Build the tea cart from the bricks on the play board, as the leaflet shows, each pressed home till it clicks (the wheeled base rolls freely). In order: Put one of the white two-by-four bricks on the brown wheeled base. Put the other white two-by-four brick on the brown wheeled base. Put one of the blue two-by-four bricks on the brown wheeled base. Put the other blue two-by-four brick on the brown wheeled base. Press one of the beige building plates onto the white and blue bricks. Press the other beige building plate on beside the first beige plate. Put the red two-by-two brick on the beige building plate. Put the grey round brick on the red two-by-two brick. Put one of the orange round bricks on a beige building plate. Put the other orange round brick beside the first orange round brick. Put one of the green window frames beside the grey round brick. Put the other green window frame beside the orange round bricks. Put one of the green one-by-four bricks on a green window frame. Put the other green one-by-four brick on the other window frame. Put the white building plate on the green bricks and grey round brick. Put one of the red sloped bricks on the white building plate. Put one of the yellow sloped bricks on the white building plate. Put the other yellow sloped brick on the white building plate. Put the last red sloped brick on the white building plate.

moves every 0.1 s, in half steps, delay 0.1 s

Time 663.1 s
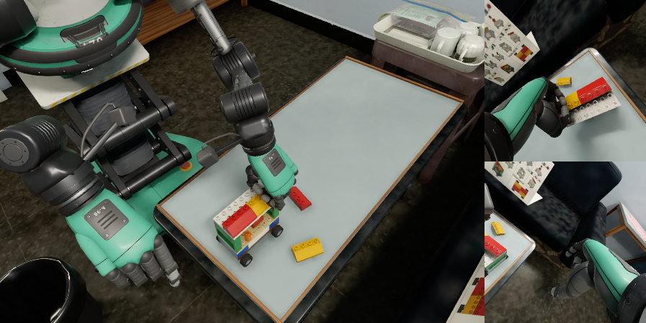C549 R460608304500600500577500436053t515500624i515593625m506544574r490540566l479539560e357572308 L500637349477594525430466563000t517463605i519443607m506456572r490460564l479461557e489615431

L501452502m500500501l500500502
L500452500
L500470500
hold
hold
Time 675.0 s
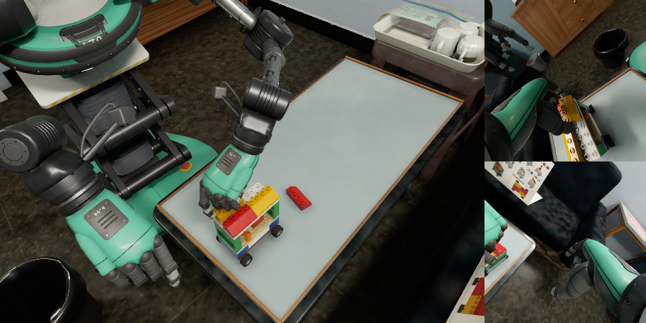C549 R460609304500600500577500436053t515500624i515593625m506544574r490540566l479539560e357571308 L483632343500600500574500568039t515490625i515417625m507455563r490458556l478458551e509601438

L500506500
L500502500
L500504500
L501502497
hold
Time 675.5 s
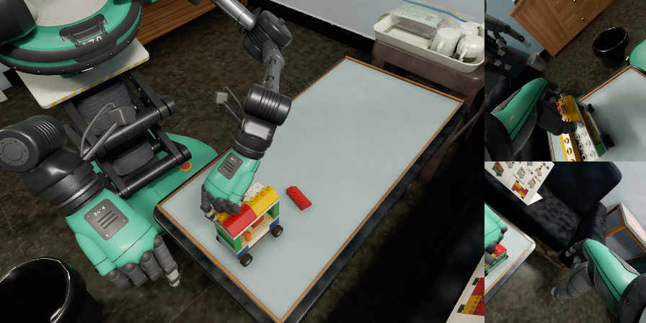C549 R460609304500600500577500436053t515500624i515593625m506544574r490540566l479539560e357571308 L483635343500600500573500568039t515490625i515417625m507455563r490458556l478458551e508601439

L501498497
L501500497
L500502500
L497502503
hold
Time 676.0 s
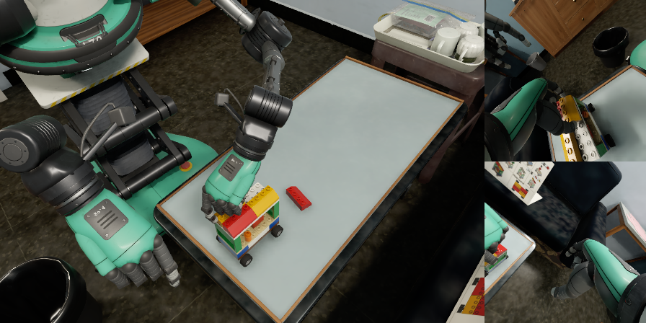C549 R460609304500600500577500436053t515500624i515593625m506544574r490540566l479539560e357571308 L483635342500600500574500568039t515490625i515417625m507455563r490458556l478458551e508601438

hold
hold
L501506502496500501500t502470494i504530494r500499500
L501512502493500504500t502466493i504534493
L503516503494500506500t502464492i504536491
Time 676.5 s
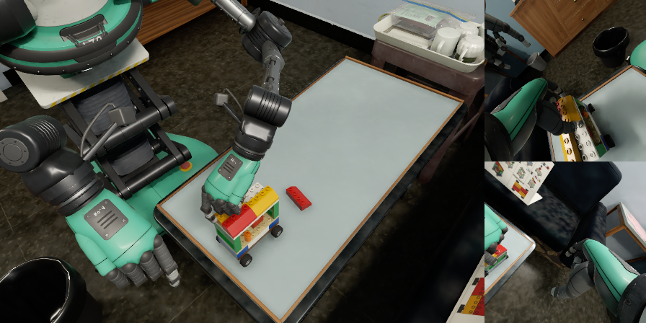C549 R460609304500600500577500436053t515500624i515593625m506544574r490540566l479539560e357571308 L483635342500600498573501568038t515490624i515417625m507455563r490458556l478458551e508602439

L503520503496500508500r500499500
L501524504
L501526502504500499500
L498526501510500491500
L497526499513500488500t503466493i504535492
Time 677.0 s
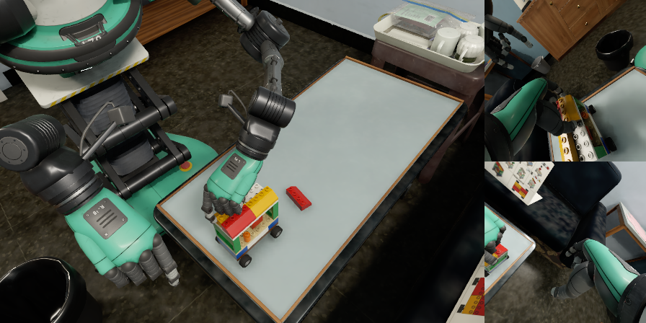C549 R460608304500600500577500436053t515500624i515593625m506544574r490540566l479539560e357571308 L483636342496600494573507568038t514489624i515417625m507455563r490457556l478458551e508602441

L499524498513500488500
L502524499512500490500t503467494i504533493m500500499
L503522501507500496500t502468494i503532494
L505522503501500502500t502470494i503530494
L508522506496500508500t502470495i503528495
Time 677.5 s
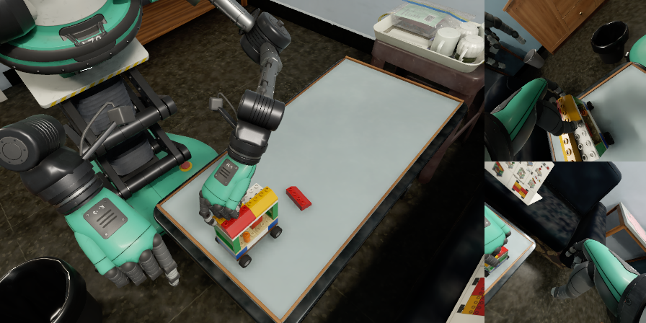C549 R460608304500600500577500436053t515500624i515593625m506544574r490540566l479539560e357572308 L482637342504600501573496568038t515490624i515418625m507455563r490457556l478458551e508601436

L509520508495500510500t502471495
L506520506496500508500t502470495i503529495
L503520503t502468495i503531494
Lt502467494i503533493
Lt502465493i503535492
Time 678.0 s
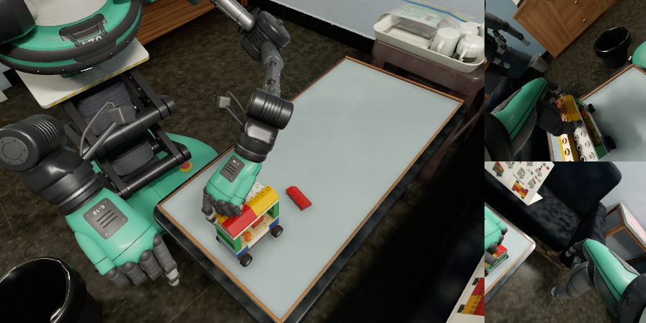C549 R460608304500600500577500436053t515500624i515593625m506544574r490540566l479539560e357572308 L483637342499600497573503568038t515490624i515418625m507455562r490457556l478458551e508602440

hold
L503518501
L504510501
L504502501t502474496i503526496
L503500501t500491500i501509500
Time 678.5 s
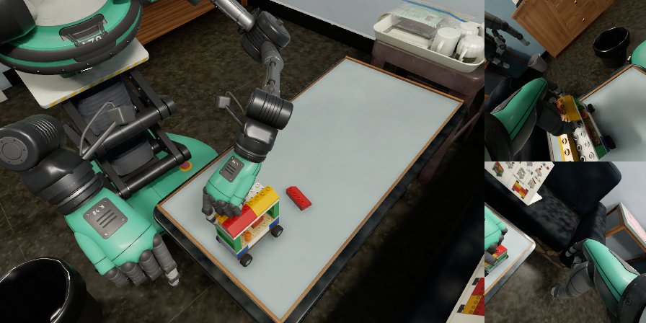C549 R460608304500600500577500436053t515500624i515593625m506544574r490540566l479539560e357572308 L483637342499600497574503568038t515490624i514418625m507455562r490457556l478458551e508602439

Lt500501500i500499500
L500500500t500501500i500499500
Lt500501500i500498500
Lt500502500i500498500
Lt500505500i500495500m500500502r500501501l500501501
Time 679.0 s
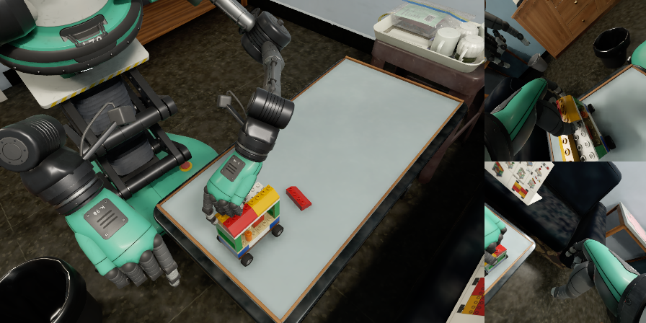C549 R460608304500600500577500436053t515500624i515593625m506544574r490540566l479539560e357571308 L484636343498600497573503568042t515492624i514415625m507455562r490457556l478458551e508602440

Lt500509500i500491500m500501506r500500503
Lt500507500i501493500m500501509r500501504l501502505
Lt500503500m500501507r500503505l501501504
Lm500500505r500502506
Lm500500503l501501503
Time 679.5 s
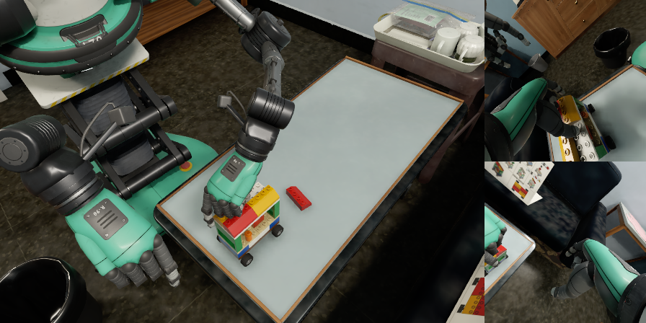C549 R460608304500600500577500436053t515500624i515593625m506544574r490540566l479539560e357571308 L484636342498600497573503568054t515500624i515406625m507456571r490459560l479460555e508602440

L498498501r500499503
Lm500500502r500500502l500501503
hold
L500496500
L499490498
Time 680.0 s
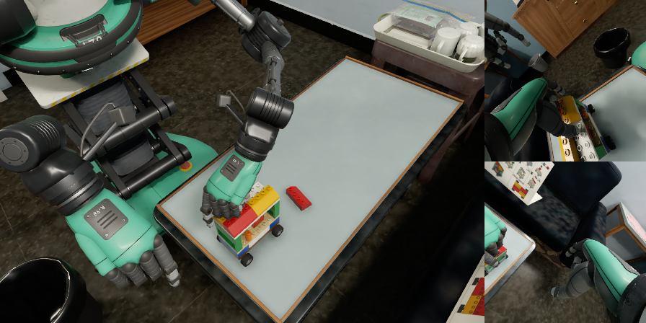C549 R460608304500600500577500436053t515500624i515593625m506544574r490540566l479539560e357571308 L483636342498600497573503568053t515500624i515406625m507457574r490460566l479461559e508602440

L499476498
L499462498
L500448500
L501444502
L501464502
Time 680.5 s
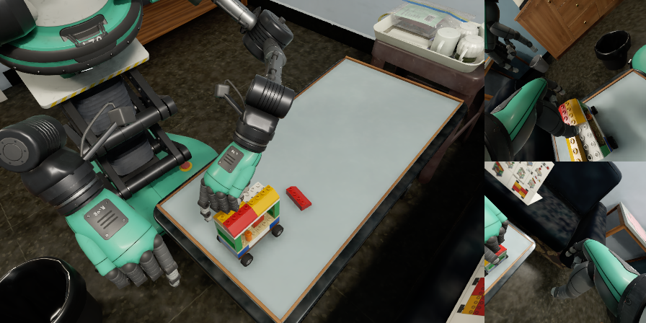C549 R460609304500600500577500436053t515500624i515593625m506544574r490540566l479539560e357571308 L483628342498600497573503568053t515500624i515406625m507457575r490460566l479461559e509600438

hold
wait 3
Lt500501500i500498500
Lt500505500i500494500
Lt500509499i500491499
Lt500511499i500491499
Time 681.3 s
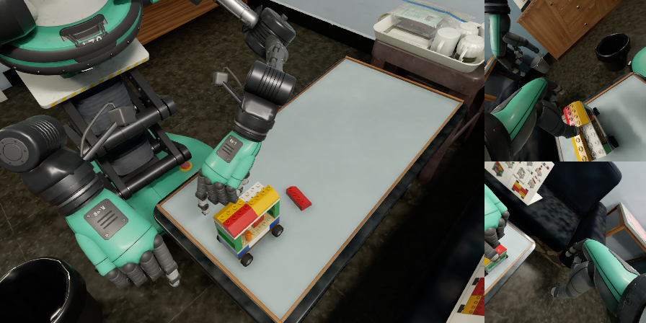C549 R460609304500600500577500436053t515500624i515593625m506544574r490540566l479539560e357571308 L483624342498600497573503568056t515501624i515404625m507457575r490460566l479461559e510599437

hold
hold
hold
hold
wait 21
L501478502t500494502i500502501
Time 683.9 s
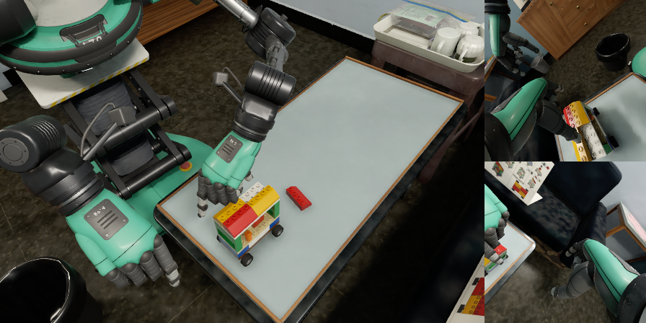C549 R460609304500600500577500436053t515500624i515593625m506544574r490540566l479539560e357571308 L483624342498600497573503568071t515512623i515396624m507457575r490460566l479461559e510599437

L501454504t500491501i500507501
L499428503i500505501
L497414503t500493500i500506500
L517416515500502500500t500492499i500509498
L545436530502504499500i500511493
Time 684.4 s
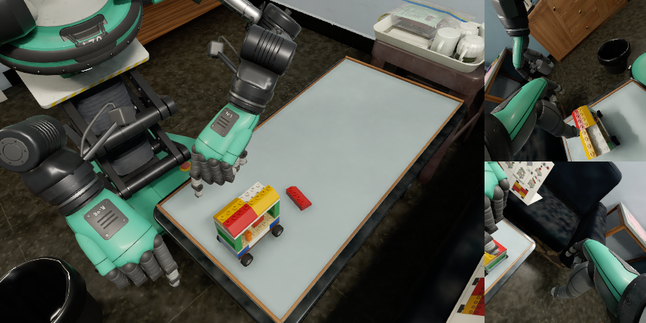C549 R460609304500600500577500436053t515500624i515593625m506544574r490540566l479539560e357571308 L483608343498600497574503568056t515502624i515405626m507456575r490460566l479461559e513595434

L570486543502506499500t500493495i500512487
L585534549502508499500t500492490i500506490
L588558554504508499500t501489484i501508489
L586562554504508499500t501490487
L585564555502508499500t501489492i501510496
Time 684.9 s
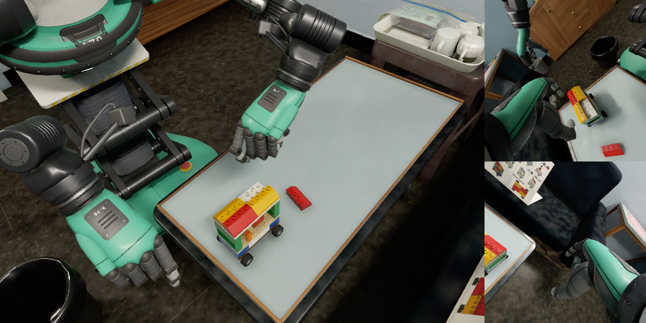C549 R460609304500600500577500436053t515500624i515593625m506544574r490540566l479539560e357572308 L504611356499600499578502563032t516486612i516422610m507456575r490460566l479461559e517592445

L582568554502508499500t501490497i501509499
L567582546503506497500t501489499i501512500
L549598535501504497500t501492500i501505500
L524608517t501494500i501505500
L506610505i501503500
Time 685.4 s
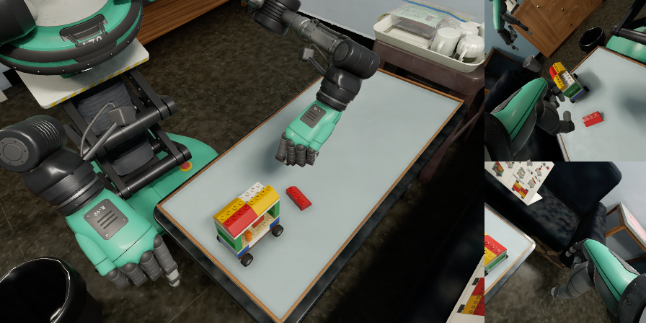C549 R460609304500600500577500436053t515500624i515593625m506544574r490540566l479539560e357571308 L522633368499600500581501559011t517472607i517434608m507457575r490460566l479461559e516593456

L495598497t499505499i500503499m500500499e486522494
L494582495t500498497i501509496m500500497r500500498l500499499
L497560499t500499500i500501500m499500500r500500501l500499501
L499540503m500500501r500500501
L499520503t500500501i500498501r500500501
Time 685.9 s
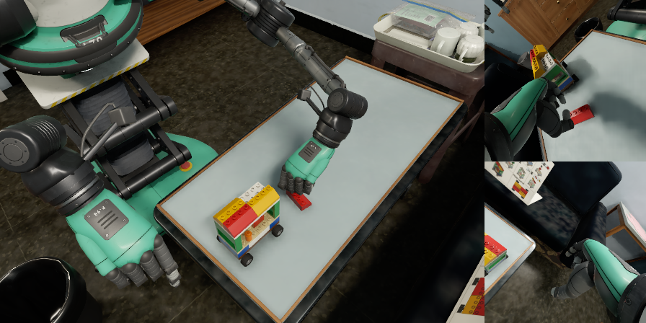C549 R460609304500600500577500436053t515500624i515593625m506544574r490540566l479539560e357572308 L521656367499600500581500559006t517469606i518441607m506457573r490460566l478461559e512599454

Lt500499500i500498500
hold
L500498500
L500502500
L500518500
L498534501502500499500
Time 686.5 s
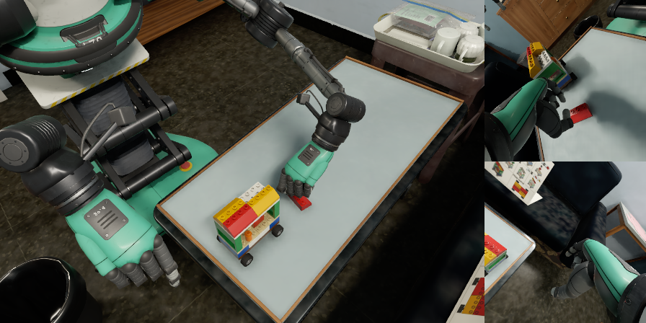C549 R460609304500600500577500436053t515500624i515593625m506544574r490540566l479539560e357572308 L521658367500600500581500559006t517468606i518438607m507457574r490460566l478461560e511600454

L498538501
L501530502
L501522502
L500516500
L499510498
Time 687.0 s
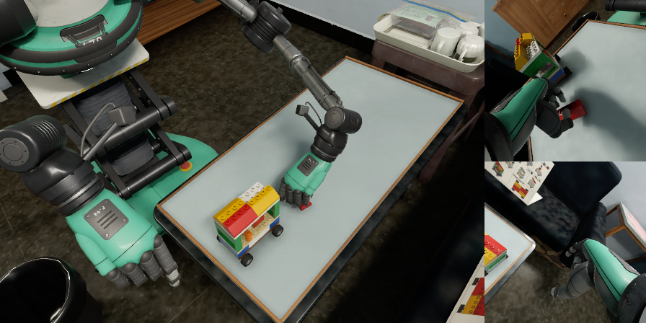C549 R460609304500600500577500436053t515500624i515593625m506544574r490540566l479539560e357572308 L521667368500600501581500559006t517468606i518437607m507457574r490460566l478461560e509602452

L502506499
hold
hold
Lt500498500i500502500
Lt500495500i500504500
Li500504500
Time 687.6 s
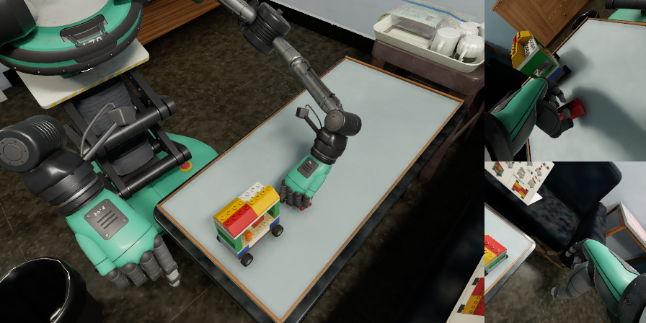C549 R460609304500600500577500436053t515500624i515593625m506544574r490540566l479539560e357572308 L521668367500600501581500559005t517468606i518438607m507457574r490460566l478461560e509602452

Lt500499499i500501499m500500499r500500499l501500499
Lt500501500i500501500m499500500r499500500l501500500
Lt500503500r499500500
Lt500500499i500503499m500500499r500500499l500500499
Lt500501500i500500501m500500501r501500500l500501500
Lt500498499i500502499m500500499r501500499l500500499
Lt500499501i500500501m500500501r500500501l500500501
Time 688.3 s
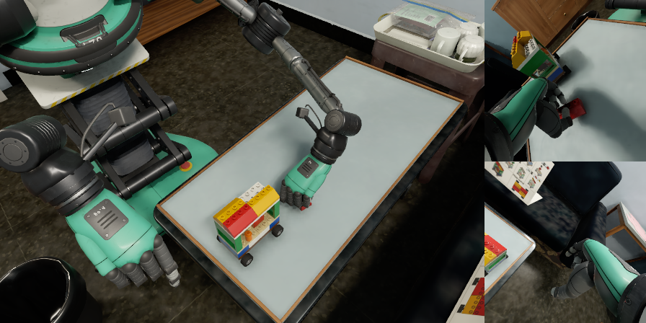C549 R460609304500600500577500436053t515500624i515593625m506544574r490540566l479539560e357572308 L521668367500600501581500559001t517466605i518442608m506457574r490460565l479461559e509602452

Li500501499
Lt500497499i500503499m500500498r500499498l500500499
L501502502t500496501i500504501m500500501r500499500l501500500
Li500504501r500500501
L500502500i500504501l500500501
Lt500501499i500501499m500499500
Lt501498497i501502498m500499498r500500498l500500499
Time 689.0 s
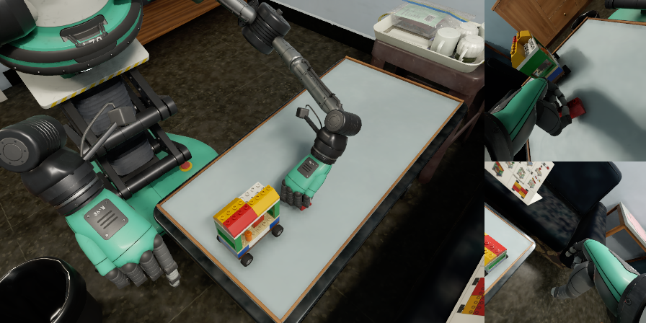C549 R460609304500600500577500436053t515500624i515593625m506544574r490540566l479539560e357572308 L521668367500600500581500559000t517462607i519446608m506457574r490460566l479461560e509602452

L501496502t501496497i501503498m500500497r500500497l501500497
L501488502t501498498i500501499m500500497
L500482500t501498499i500501500m500500497r500500497l501500497
L499480498m500500497r500500497
L501476497m500500497l500499498
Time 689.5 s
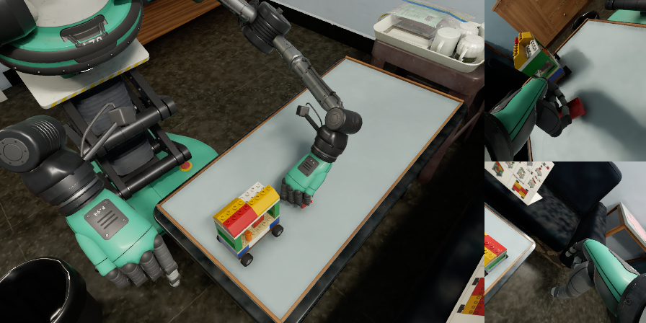C549 R460609304500600500577500436053t515500624i515593625m506544574r490540566l479539560e357572308 L521666368500600501581500559000t517462606i519446607m506456571r490460563l479461557e509602452

L502476499r500499498
L501484502
hold
L500498500
hold
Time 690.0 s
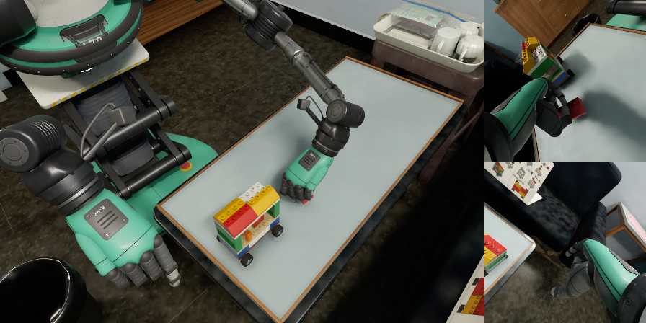C549 R460609304500600500577500436053t515500624i515593625m506544574r490540566l479539560e357572308 L522662367500600501581500559000t518462606i519446608m506456568r490459560l479460555e510601453

hold
L500500500
L500490500
L498472501
L497450503500498500500
L495428506500494500500
L487420506498480501500
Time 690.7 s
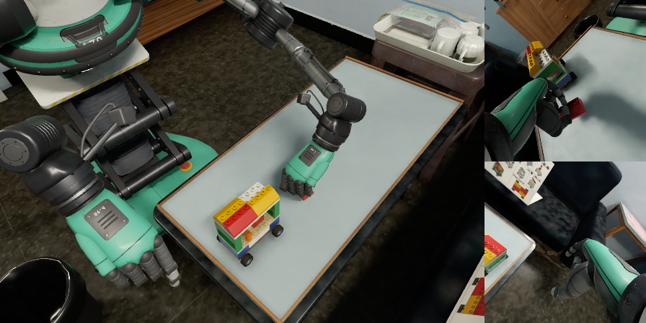C549 R460609304500600500577500436053t515500624i515593625m506544574r490540566l479539560e357572308 L521656368500600501581499559000t518462606i519446608m506456568r490459560l479460555e511599455

L475422506499462503500
L464438507499450503500e502478565
L461458508499446503500t500497499i500502499m500500499l500500499
L460474506497446503500i500503499r499499498
L461480502496444501500i501503498m500499498l500499498
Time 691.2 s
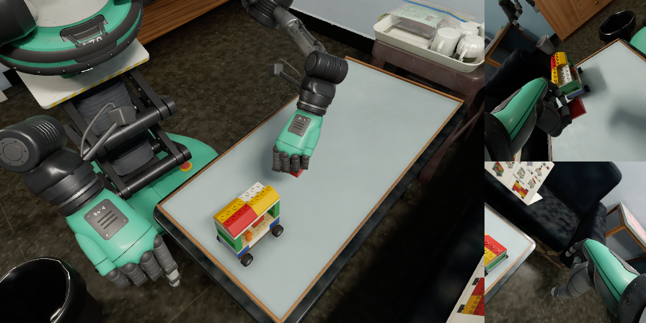C549 R460609304500600500577500436053t515500624i515593625m506544574r490540566l479539560e357572308 L515638369500600499555501583000t518462606i519446608m506456568r490459560l479460555e512594469

L462484499498444501500t501496498i501504498m500499498r500499498
L465488494498444501500m500500497r500499498l500499498
L469488489496444501500i500504498m500500497r500499498
L471486482496446501500
L476484478498444501500
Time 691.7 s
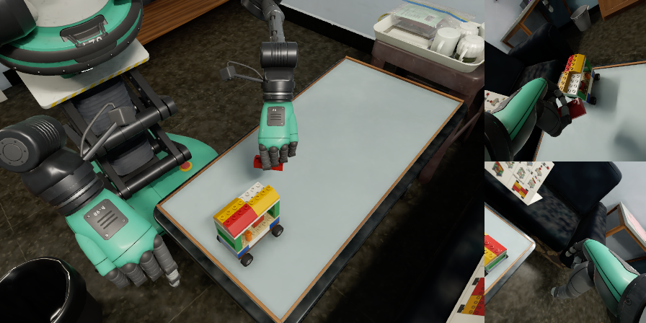C549 R460609304500600500577500436053t515500624i515593625m506544574r490540566l479539560e357572308 L505634368500600496506504600000t517462606i519446608m507456564r490458557l478458552e508594478

L481484474497444499500
L484484469497444499500
L487484464497444499500
L488486462499446498500
L489490466499452498500
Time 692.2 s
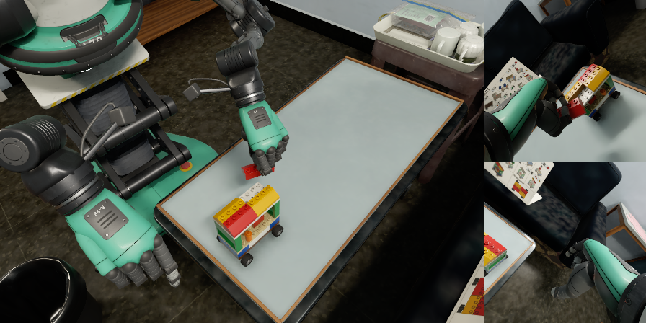C549 R460609304500600500577500436053t515500624i515593625m506544574r490540566l479539560e357572308 L500630360502600494456507589000t517462606i519446608m507456563r490457557l478458552e499608467

L489494472499462498500
L490498480501472497500
L492502488501482497500t501497499i500503499
L496506493499490498500t501498499i500502499m500500502r500500501l501501501
L499506498m500500503r500501502l501501502
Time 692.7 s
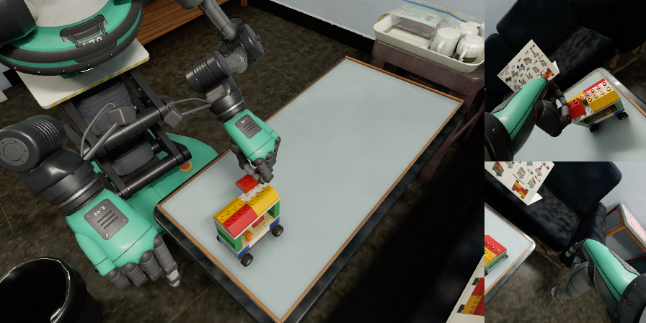C549 R460609304500600500577500436053t515500624i515593625m506544574r490540566l479539560e357572308 L498629354506600495430508571000t517462606i519447608m507456563r490457557l478458552e492615452

Lm500500504r500501503
hold
hold
L499504496500498500500
L498510494499496498500
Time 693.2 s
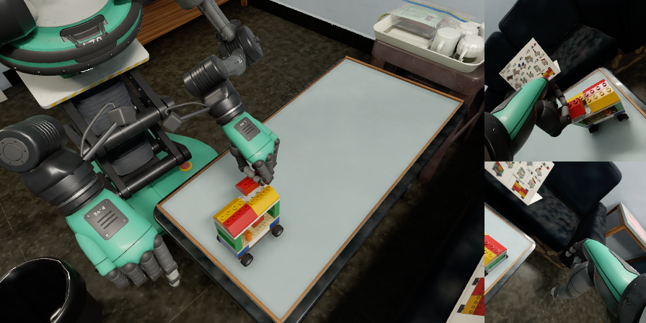C549 R460609304500600500577500436053t515500624i515593625m506544574r490540566l479539560e357572308 L498630354506600494428508569000t517462606i519447608m507456567r490458560l479459554e492615452

L499518496
L499522498
L499522498
L499516496
L499508496
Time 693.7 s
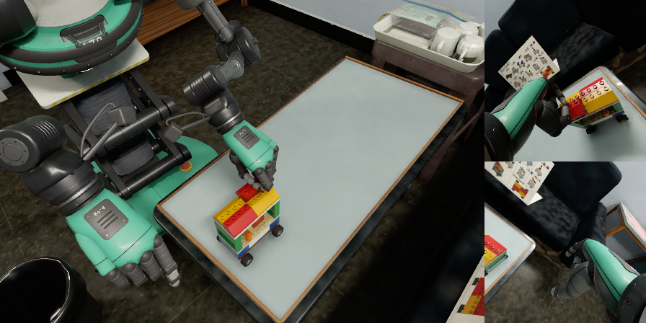C549 R460609304500600500577500436053t515500624i515593625m506544574r490540566l479539560e357572308 L498634352507600494427509568000t517462606i519447608m507456567r490458560l479459554e490616452

L497502497
L497500497
L497500497
L499500498
L501500497
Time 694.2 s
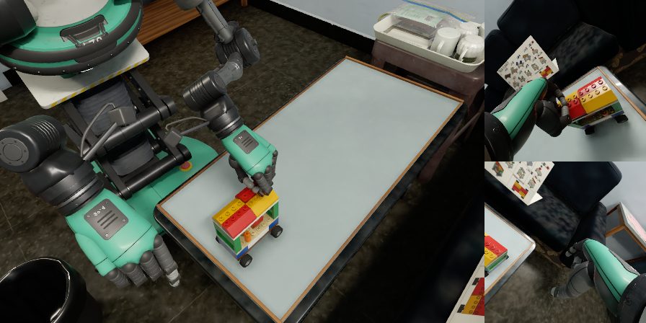C549 R460609304500600500577500436053t515500624i515593625m506544574r490540566l479539560e357572308 L497636351507600494427509568000t517462606i519447608m507456567r490458560l479459554e489617452

L503502497
hold
L502502499
L501504502
L499506503
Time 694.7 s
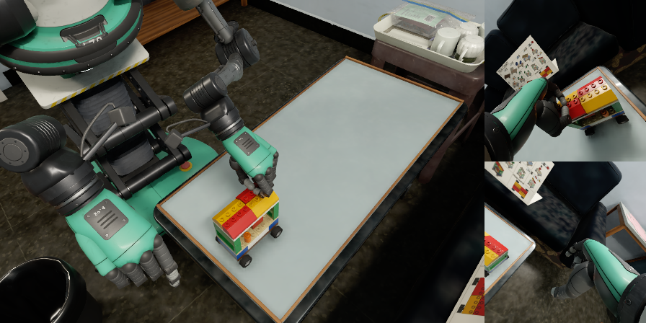C549 R460609304500600500577500436053t515500624i515593625m506544574r490540566l479539560e357572308 L497636351507600494427509568000t517462606i519447608m507456567r490458560l479459554e489617451

L497504503
hold
Lt502497499l500500501
Lt502496499i501503499l501500500
Li501503498m500500499r500500499l500500499
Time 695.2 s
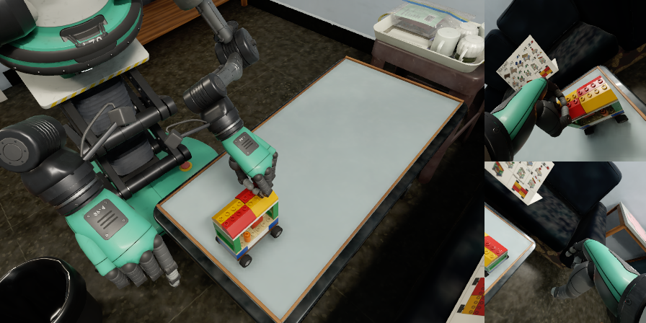C549 R460609304500600500577500436053t515500624i515593625m506544574r490540566l479539560e357572308 L497637351507600494427509568000t517462606i519447608m507456567r490458560l479459554e489617452

L500502500497500499500t502494498i501505498m500500498r500499498
L500502500488500489500t502492497i501507496m500500497l500499498
L501502502479500479500t502492496r500499498
L501504504475500474500m500499498r500499498l500499498
L499508503476500476500
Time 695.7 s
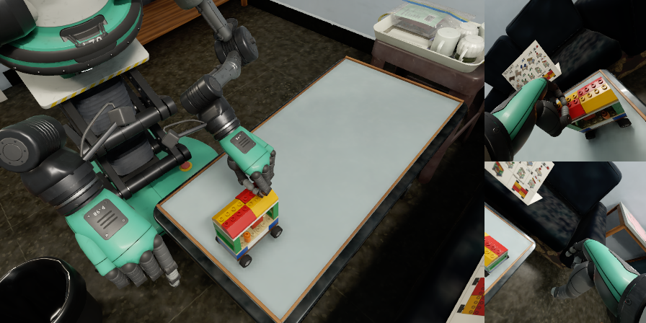C549 R460609304500600500577500436053t515500624i515593625m506544574r490540566l479539560e357572308 L497637351515598486428520567000t517462606i519446608m507456564r490458558l479459552e489617456

L498510501483500486500
L500514500
L502516499
L504518499t503494499i502508495
L504518499
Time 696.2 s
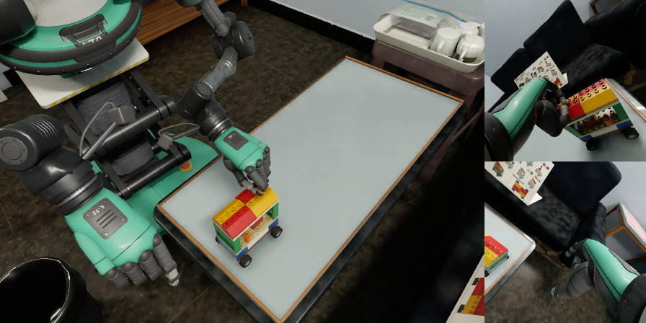C549 R460608304500600500577500436053t515500624i515593625m506544574r490540566l479539560e357572308 L497637351525593474432536563000t517461604i519446608m507455563r490457556l478458551e487616462

L504520499
L504520499502500499500
Lt500494499m500500499
hold
hold
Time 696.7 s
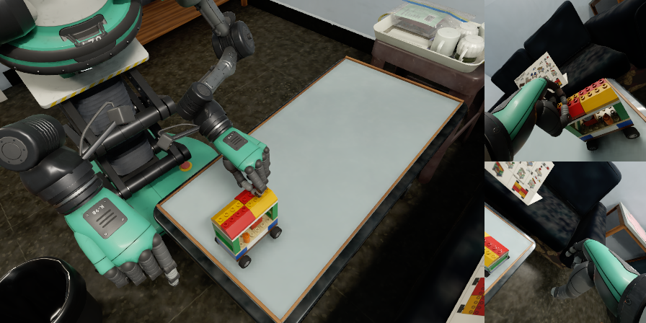C549 R460608304500600500577500436053t515500624i515593625m506544574r490540566l479539560e357572308 L497637351525593473432537563000t519460603i520445608m507455563r490457556l478458551e487616462

L506510498t501489496i501514491m500501501l500500501
L504504499t501490496i501513492
L503500497t500496499i500505498m500500501l501500500
L501498497t501501500i501499500m500499499l500500499
L499494498503498501500t501502500i501498500
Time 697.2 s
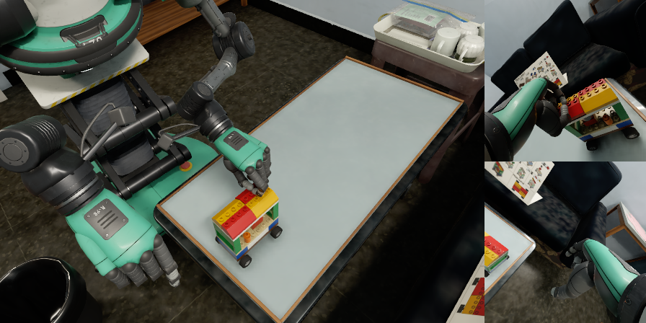C549 R460609304500600500577500436053t515500624i515593625m506544574r490540566l479539560e357572308 L497637351525593474432536564000t517460604i519445609m507455563r490457556l478458552e487617462

L498492501504498505500t500500501i500504497m500502511r500503509l501503508e505496490
L495492504505500509500t500493498i500511494m500502509r500503507l501502507
L490500509507500508500t501487494i502515490m500501504r500501503l501501503
L488506510506498506500t502485491i503515490m500500497r500500497l500500498
L492508507504498505500t503483490i504516489l501500498
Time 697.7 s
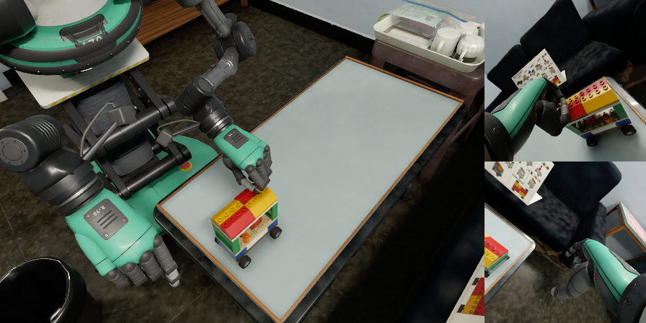C549 R460608304500600500577500436053t515500624i515593625m506544574r490540566l479539560e357571308 L496636352521595478430530564000t518459604i519449606m507457571r490460563l479460557e488616460

L494510502i504516488m500500497r500500497l501499498
L497514499t503482489i504517488m500500497r500499497l501499498
L498516501i504517487m500500497l500500498
L499522503m500500497r499499498l500500498
L499528504m500499498r499499498
